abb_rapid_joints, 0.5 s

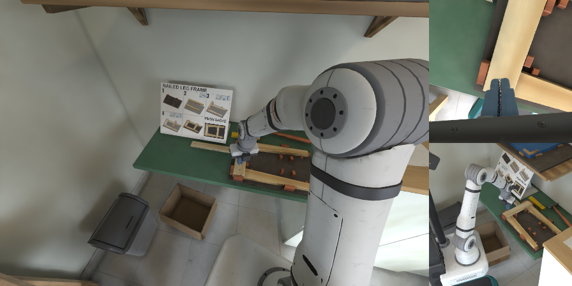R joints -39 22 119 0 32 1, 429 294 918, 9 7 -99, 62 -78 0, 2. Torso joints 477. Base. Head 29 47. Camera -8 188 1508, 60 33 -73, 49 -87 0
MoveAbsJ [-38.7,22.0,119.2,-0.4,32.1,0.5], vmax, fine, tool0;
g_MoveTo 1.7;
Set_torso [477.0];
Set_base [0.0,0.0,0.0];
Set_head [29.0,47.0];

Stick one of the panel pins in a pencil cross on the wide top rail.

MoveAbsJ [-38.7,22.9,120.0,-0.3,30.7,0.5], vmax, fine, tool0;
g_MoveTo 0.0;
Set_head [29.2,47.0];
